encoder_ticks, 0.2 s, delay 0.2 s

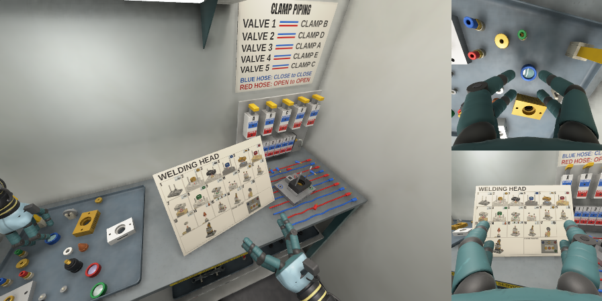R joints -38 37 -22 135 11 9 91, 356 -64 1012, 77 64 7, 64 -77 0, 112, tips 19 -66 131, 19 66 131, -19 66 131, -19 -66 131. L joints 77 103 -99 77 -82 69 13, 279 667 921, 0 0 -100, 76 64 0, 35, tips 19 26 131, 19 -25 131, -19 -25 131, -19 26 131. Torso joints 755. Base. Camera 136 16 1467, 77 12 -62, 16 -99 0
1614,2473,1801,3586,2179,2148,3083,112,19,-66,131,19,66,131,-19,66,131,-19,-66,131,2927,3217,918,2925,1114,2838,2194,35,19,26,131,19,-25,131,-19,-25,131,-19,26,131,755,0,0,2048

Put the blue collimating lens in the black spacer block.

1614,2473,1801,3586,2179,2148,3083,112,19,-66,131,19,66,131,-19,66,131,-19,-66,131,2919,3201,899,2909,1127,2813,2188,35,19,26,131,19,-26,131,-19,-25,131,-19,25,131,755,0,0,2048
